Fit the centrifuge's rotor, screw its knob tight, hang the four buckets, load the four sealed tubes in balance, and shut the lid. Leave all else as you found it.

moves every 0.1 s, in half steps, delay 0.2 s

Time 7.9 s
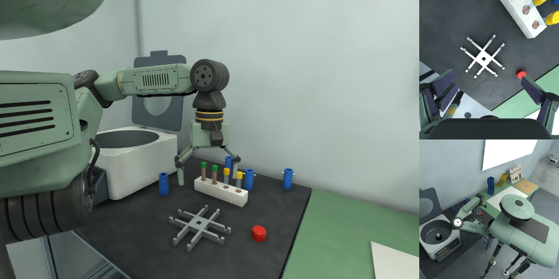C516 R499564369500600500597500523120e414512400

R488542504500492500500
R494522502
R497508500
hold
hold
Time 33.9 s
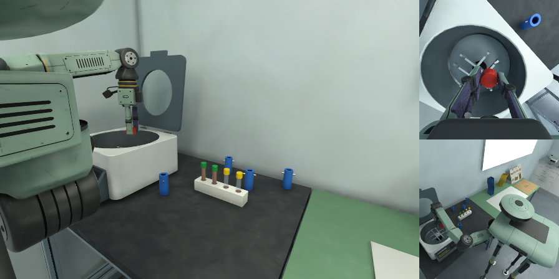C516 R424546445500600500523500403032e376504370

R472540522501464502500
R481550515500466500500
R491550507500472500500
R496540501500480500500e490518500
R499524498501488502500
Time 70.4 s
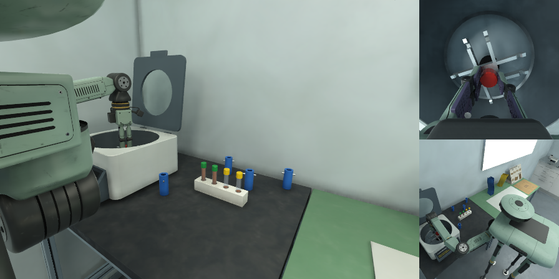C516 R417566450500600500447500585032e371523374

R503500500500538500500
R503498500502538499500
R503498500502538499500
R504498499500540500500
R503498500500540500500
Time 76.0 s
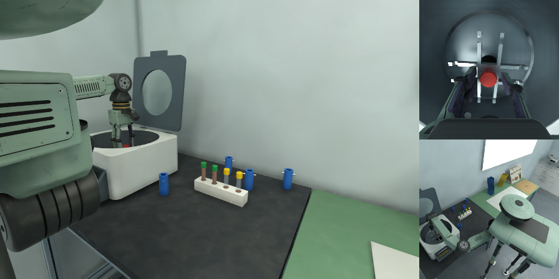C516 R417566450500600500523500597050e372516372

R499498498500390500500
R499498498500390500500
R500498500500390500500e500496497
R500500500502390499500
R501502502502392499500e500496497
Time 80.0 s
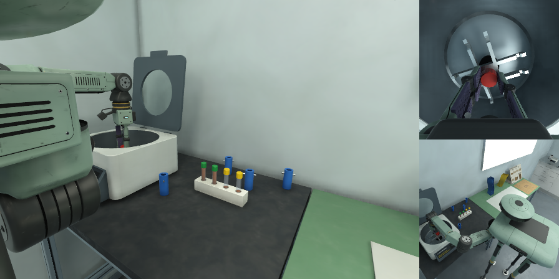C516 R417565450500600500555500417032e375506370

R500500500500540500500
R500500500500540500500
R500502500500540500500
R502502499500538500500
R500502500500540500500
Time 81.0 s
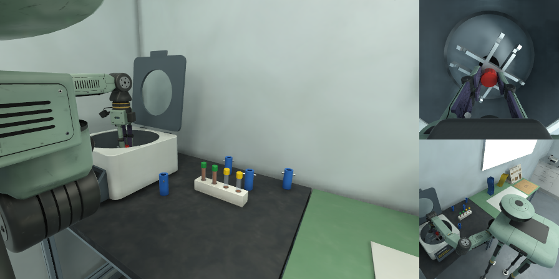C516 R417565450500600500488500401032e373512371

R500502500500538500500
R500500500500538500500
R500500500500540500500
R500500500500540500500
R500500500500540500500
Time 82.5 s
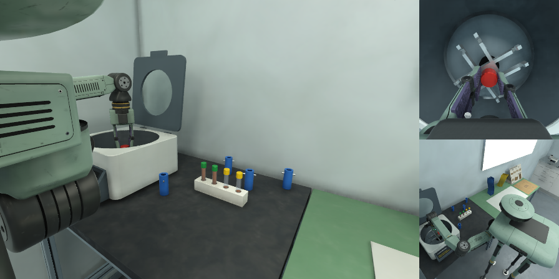C516 R417565450500600500406500467032e372518373

R501500502500538500500
R501500502500538500500
R501500502500540500500
R501500502500540500500e499516506
R501500502500538500500
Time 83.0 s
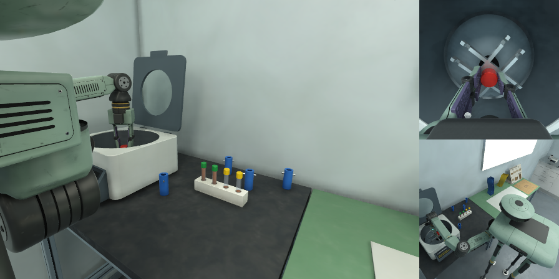C516 R417565450500600500400500498032e371520373

R501500502500538500500
R501500502500538500500
R501500502500538500500
R501500502500538500500
R503500500500540500500e500498500
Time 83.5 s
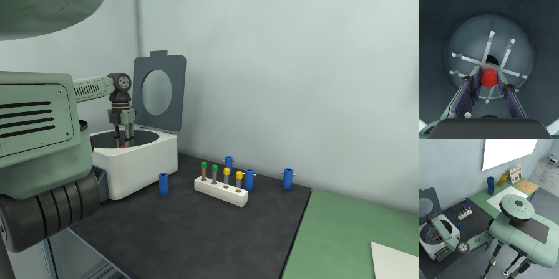C516 R417565450500600500406500533032e371523374

R503500500500538500500e503482498
R503500500500524500500e502478493
hold
hold
hold
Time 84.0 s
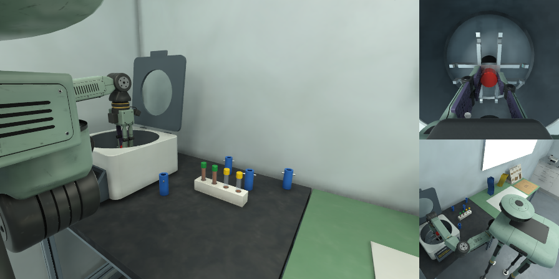C516 R417565450500600500417500555032e371520373

R501500502500516500500
R501500502500532500500
R501500502500538500500
R503500500500538500500
R503500500500538500500
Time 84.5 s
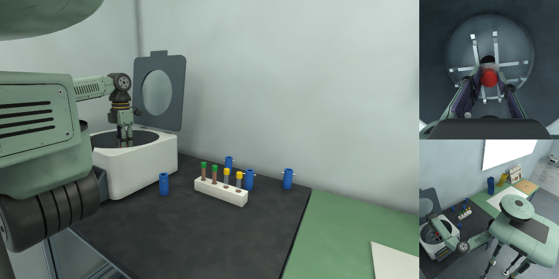C516 R417566450500600500430500572032e371521373

R503498500500540500500
R503498500500540500500
R503498500500538500500
R503498500500540500500
R503498500500540500500
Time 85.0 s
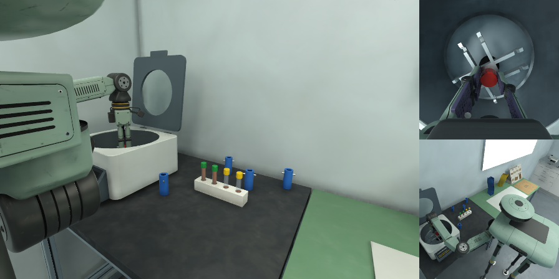C516 R417566450500600500456500590032e371522374

R503498500500538500500e502484496
R503498500500540500500e502476493
R503500500500540500500
R503500500499540498500
R503500500499538498500
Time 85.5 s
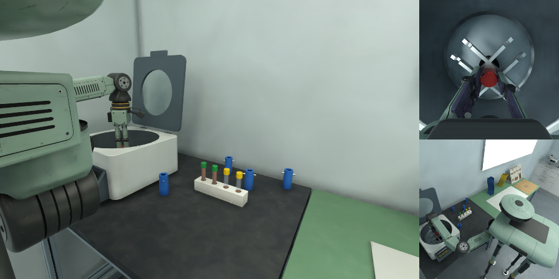C516 R416566450500600500494500600032e371520373

R504500499500538500500
R504500499500538500500
R504498499499540498500
R504500499499540498500
R504500499499540498500
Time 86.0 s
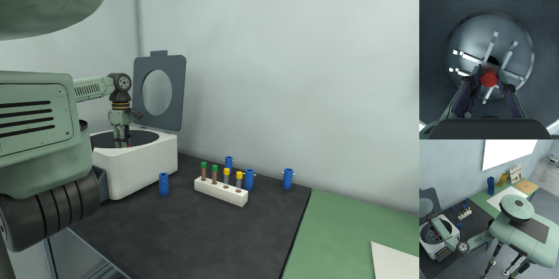C516 R416566450500600500526500597032e371522374

R504500499499540498500
R504500499499540498500
R504500499500540500500e502484496
R504500499500538500500e502476493
R504500499499538498500
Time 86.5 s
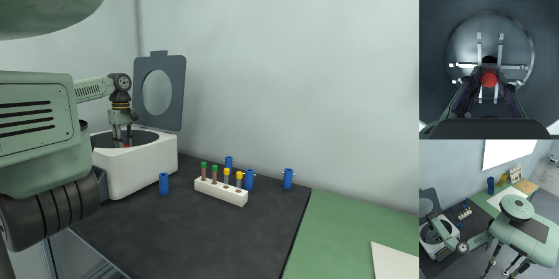C516 R417566450500600500558500581032e371522374

R504500499499538498500
R503500498499540498500
R503500498500540500500
R503498498500538500500
R503498498499540498500
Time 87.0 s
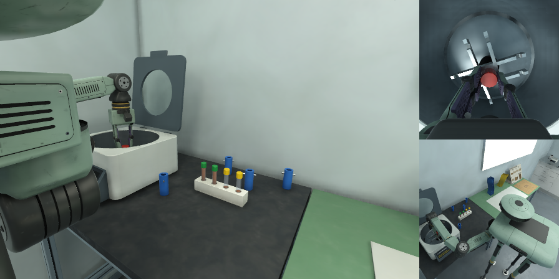C516 R417566450500600501584500554032e371522374

R504498499499540498500
R504498499499540498500
R504498499500540500500
R504498499500540500500
R504498499499538498500e503482498
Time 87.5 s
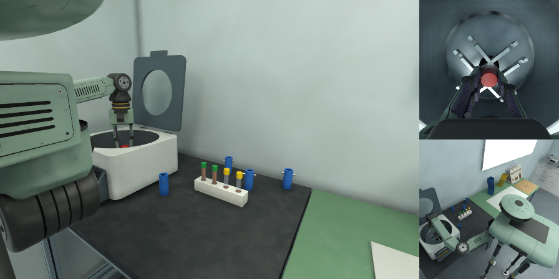C516 R417566450500600501598500520032e371523374

R504498499500538500500e503472495
R503498500500538500500
R503498500500540500500
R503498500500540500500
R503498500500536500500
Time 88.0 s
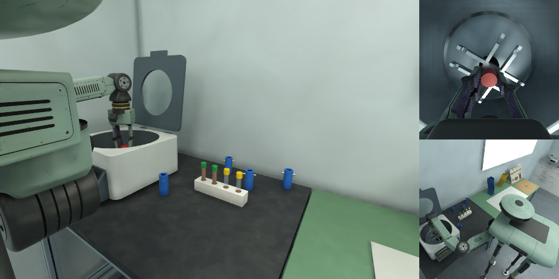C516 R417566450500600500599500485032e371521374

R503498500500524500500
hold
hold
hold
R503498500500498500518
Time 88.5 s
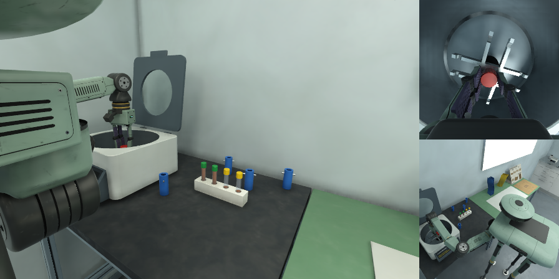C516 R417566450500600500596500471032e371522374

hold
hold
hold
hold
hold
R499500498500494500500
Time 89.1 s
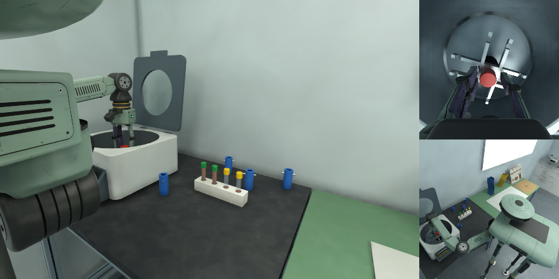C516 R417565450500600500596500471050e371522374

R497500500500456500500
R498500501500416500500
R500502500500394500500
R500502500500390500500
R500500500500390500500
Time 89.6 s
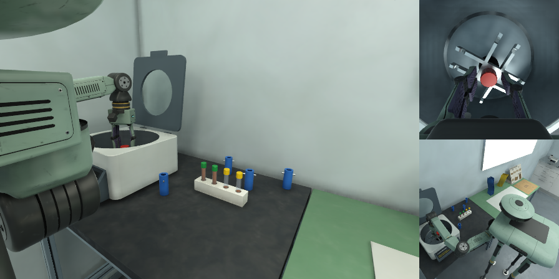C516 R417565450500600500599500511050e372520374

R500500500499392498500
R500498500500390500500e507472492
R500498500500390500500
R500498500500392500500
R499500498500392500500
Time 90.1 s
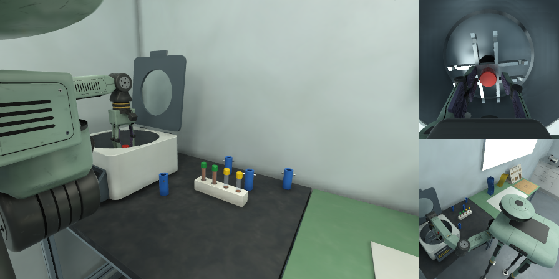C516 R417565450500600500537500593050e373513372

R499500498500390500500e499494496
R500500500502390499500
R500500500502390499500e499498498
R500500500500390500500e497510502
R502500499500390500500
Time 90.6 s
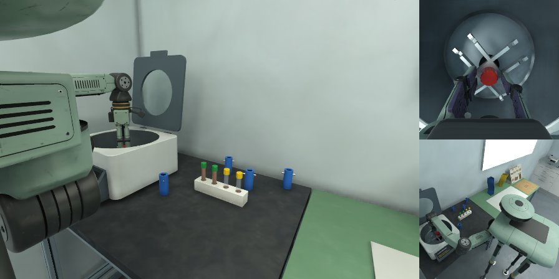C516 R417566450500600500451500587050e373510371

R503502500500392500500e503494500
R500500500500392500500e500504503
R500500500500390500500
R498500501500392500500e500502500
R500498500500392500500e498506501
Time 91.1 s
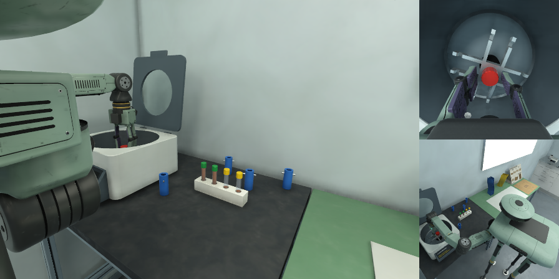C516 R417566450500600500400500507050e373511371

R500500500499390498500
R500500500500390500500e500498500
R500500500500392500500e498504501
R502502499500390500500
R500500500500388500500e502498499
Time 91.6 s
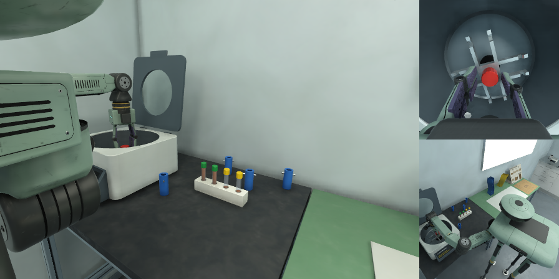C516 R417565450500600500438500421050e373511371

R500498500500388500500e500502500
R500500500500390500500
R500502500500394500500
R500500500500420500500
R500500500500450500500
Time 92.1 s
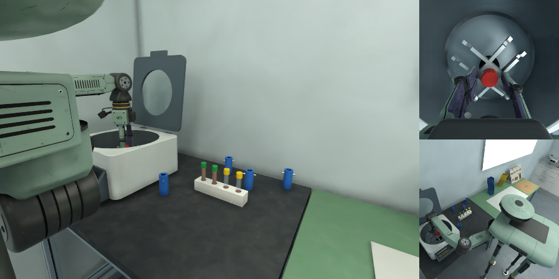C516 R417566450500600500532500405050e374509371

R500500500500478500500
R500500500500494500500
hold
hold
R500500500500500500460
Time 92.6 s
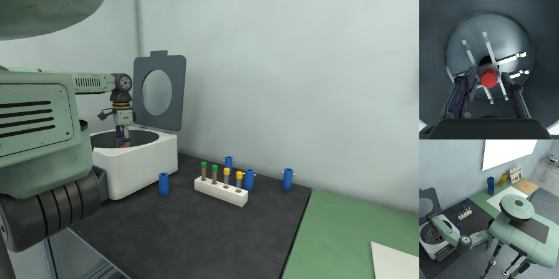C516 R417566450500600500560500420050e375507370

R500500500500500500460
R500500500500500500460
R500500500500500500460
R500500500500500500462
hold
hold
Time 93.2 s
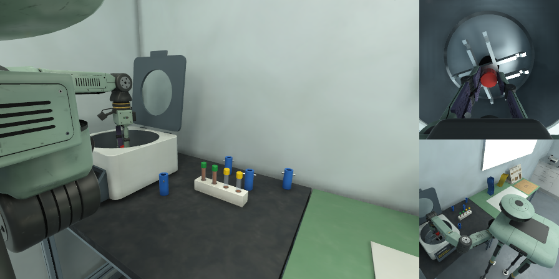C516 R417566450500600500560500420032e375507370

hold
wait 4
R500500500500516500500
R500500500500532500500
R500500500500538500500e492518503
R500500500500538500500
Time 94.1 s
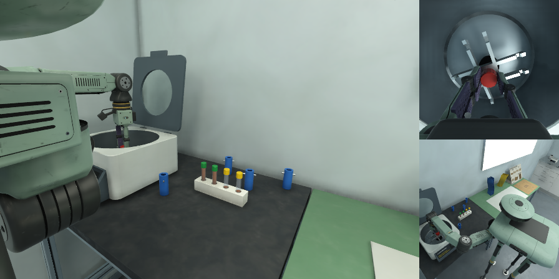C516 R417566450500600500554500416032e375508370

R500500500500538500500
R500500500500540500500
R500500500500538500500
R499500498500538500500
R499500498500538500500
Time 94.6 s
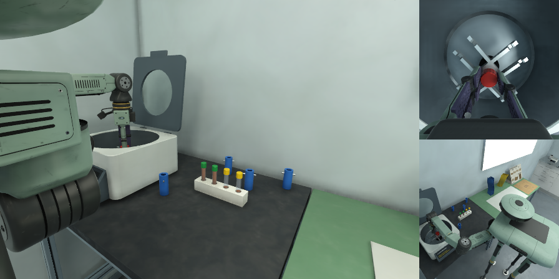C516 R417566450500600500519500402032e373511371

R499500498500540500500
R500500500500540500500
R500500500500538500500
R500498500500538500500
R500498500500538500500
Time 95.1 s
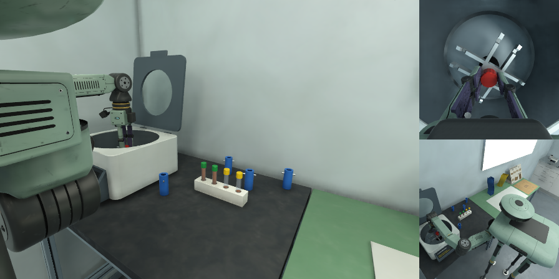C516 R417566450500600500487500401032e373513371

R500498500500538500500
R500498500500538500500
R500500500500538500500
R500500500500538500500
R500500500500538500500
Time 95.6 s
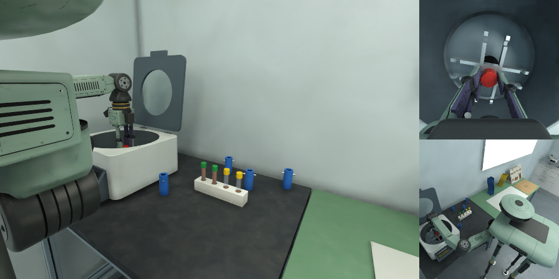C516 R417566450500600500451500413032e372515372

R500500500500536500500
R500500500500524500500
hold
hold
R501500502500516500500
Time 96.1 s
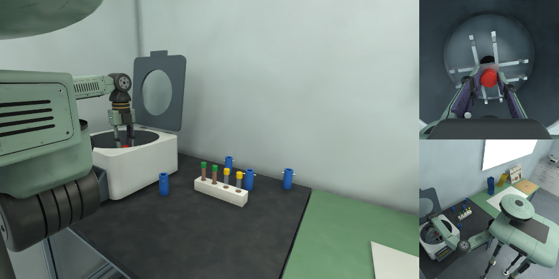C516 R417566450500600500432500427032e372517372

R501500502500530500500
R501500502500538500500
R501500502500540500500
R501500502500540500500
R501500502500538500500
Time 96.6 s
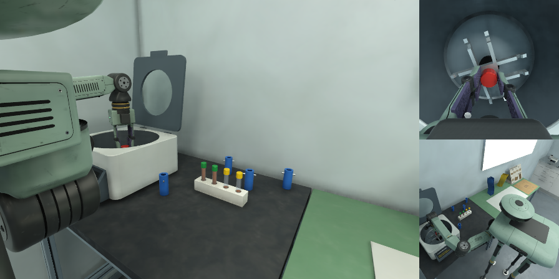C516 R417566450500600500418500443032e371518372

R501500502500538500500
R501500502500540500500
R501500502500540500500
R501500502500540500500
R501500502500540500500
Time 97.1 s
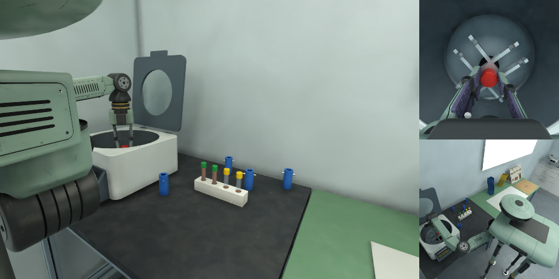C516 R417566449500600500403500474032e371520373

R501500502500540500500
R501500502500538500500
R501500502500540500500
R501500502500540500500e498512501
R503500500502540499500
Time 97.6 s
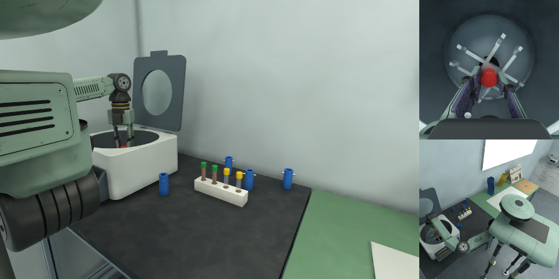C516 R417566450500600500401500512032e371521374

R503500500502540499500
R502498499500542500500e500492497
R502500499500542500500e502482496
R502500499499540498500
R502500499499526498500
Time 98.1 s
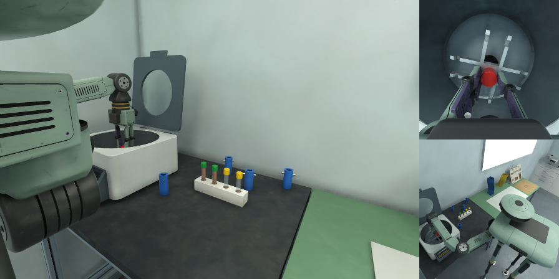C516 R417566450499600500411499545033e371521374

hold
hold
R500500497500516500500
R500500497500532500500
R500500497500540500500
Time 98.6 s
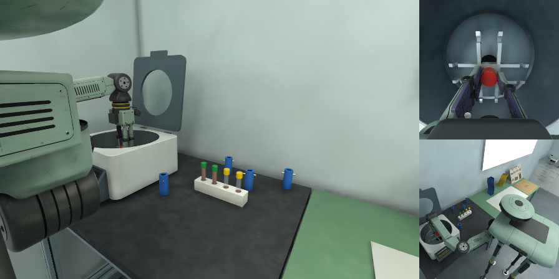C516 R417566450500600500417500555032e371521374

R500500497500542500500
R502500499500542500500
R500500497498540501500
R500500497497542500500
R502500499499542498500
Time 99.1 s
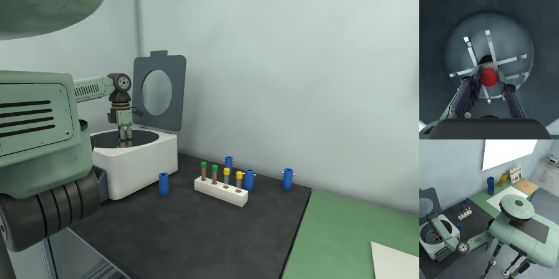C516 R417566450500600501440499580033e371522374

R502500499499540498500e500492497
R500500497500540500500e502476493
R500498497498540501500
R500498497500540500500
R502500499500540500500
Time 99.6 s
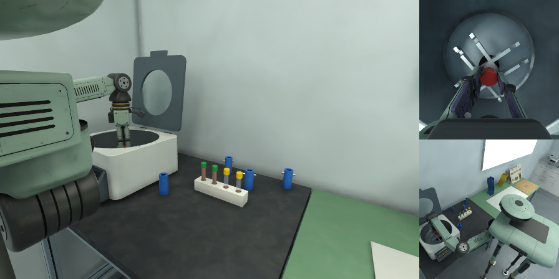C516 R417566450500600500471500596033e371520373

R500500497500542500500
R502502499499540498500
R502502499497540500500
R500502497498540501500
R502500499500542500500
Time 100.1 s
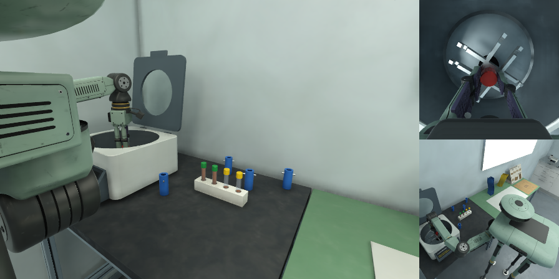C516 R417566450500600501505499600033e371522374

R499500498499542498500
R499498498499538498500
R500498497500524500500
hold
R500498497498504501500
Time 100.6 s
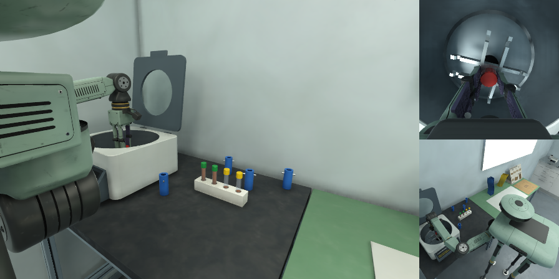C516 R417566450501600500538499593032e371524374

hold
hold
R500498497500500500523
hold
hold
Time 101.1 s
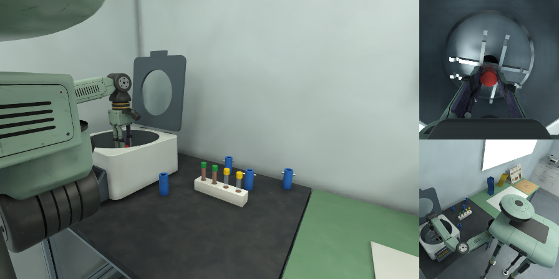C516 R417566450500600500540500592032e371524374

hold
hold
hold
hold
hold
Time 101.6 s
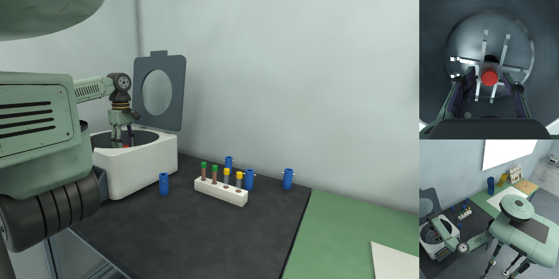C516 R417565450500600500540500592055e371524374

R498484501500502500500e505474496
R498466501500504500500e511452494
R503444498500506500500e513450494
R508434494500508500500
R517438486500514500500
R528452478500520500500
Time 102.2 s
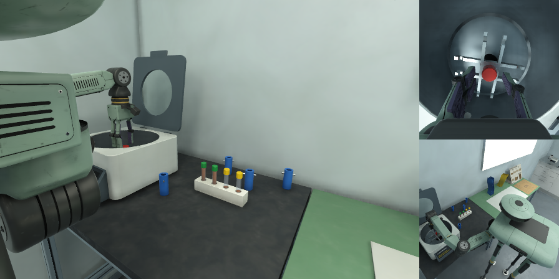C516 R417557449500600500543500590055e373515373

R541466468500526500500
R547474460498532501500
R552482456498532501500
R558486454499532498500
R561490452499534498500
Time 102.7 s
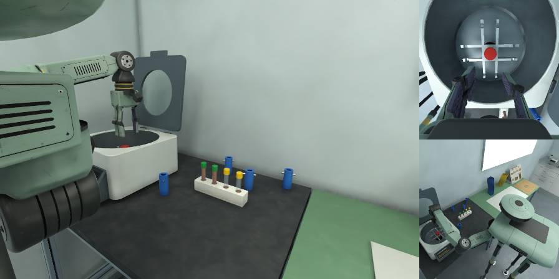C516 R426547442499600500561500579055e375510372

R563496447500534500500
R565502446500532500500
R567504447499532498500
R566506448497530500500
R566508445497532500500
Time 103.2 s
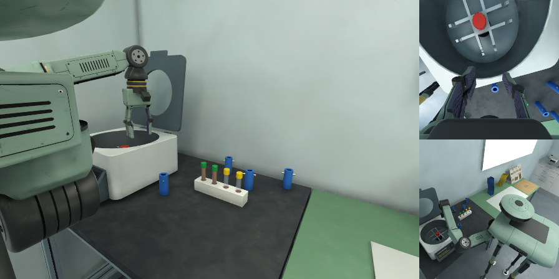C516 R444546427500600501583500555055e376510374

R560512450499532498500
R552522456499530498500
R541538465500524500500
R532554472500518500500e503520513
R521570478499516498500e499528511
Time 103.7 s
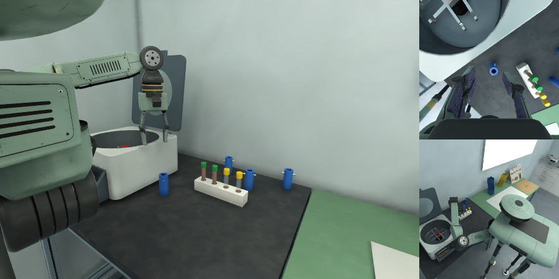C516 R458549416500600500594500533055e380513379

R513574484499512498500
R510566490499510498500
R508546497500506500500
R504526499
hold
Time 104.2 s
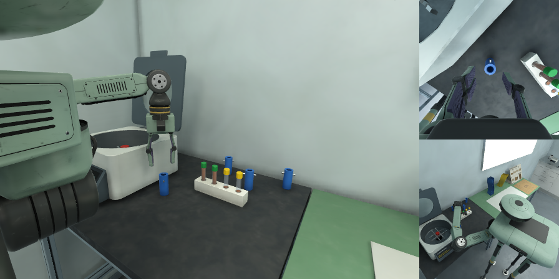C516 R463567412500600500598500521055e379520382

hold
hold
R500500500
R500502500500500500489
R500506500
R500512500
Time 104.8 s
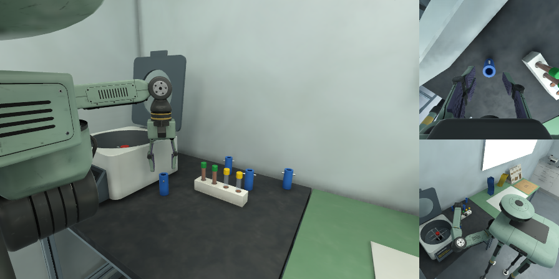C516 R463568412500600500598500521054e379520382

R500520503
R501526504
R501530504
R501530502
R498524501
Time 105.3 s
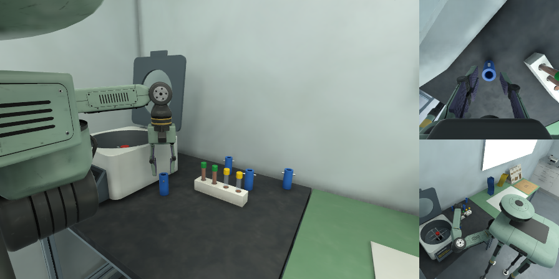C516 R463574412500600500598500521044e379523382

R498516501
R501508502
hold
hold
hold
